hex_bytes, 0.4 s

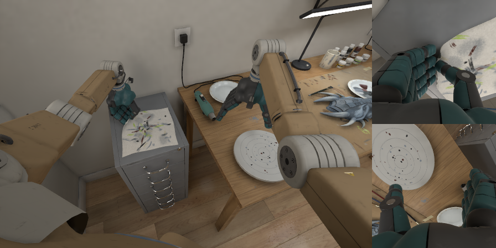R 237 514 489, 0 100 0, -91 0 42, 156, tips 0 -96 181, 43 93 184, 14 93 184, -14 93 184, -43 93 184. L -300 661 636, 0 100 0, 97 0 -25, 0, tips 0 16 180, 43 -6 184, 14 -6 184, -14 -6 184, -43 -6 184. Camera 678, 0 76 66, 100 0 0

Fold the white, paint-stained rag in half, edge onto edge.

80080080080080080000080080080080080080080080080080080080080080080080E8307BE7FF8027BBFFF8006F376A8008797C48008797C48008797C480087A7C4
